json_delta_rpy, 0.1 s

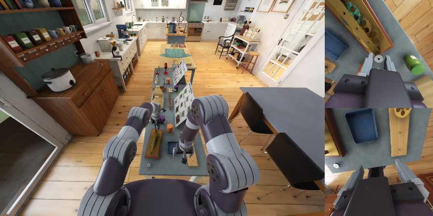R 325 -131 133, 0 0 -100, 0 -100 0, 94. L 576 48 108, 0 0 -100, 82 57 0, 35. Base. Camera 26 0 865, 72 0 -70, 0 -100 0

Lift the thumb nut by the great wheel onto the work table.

{"left": {"position": {"x": -0.3, "y": -0.4, "z": -0.1}, "rotation": {"roll": 0.0, "pitch": 0.0, "yaw": -11.7}}}
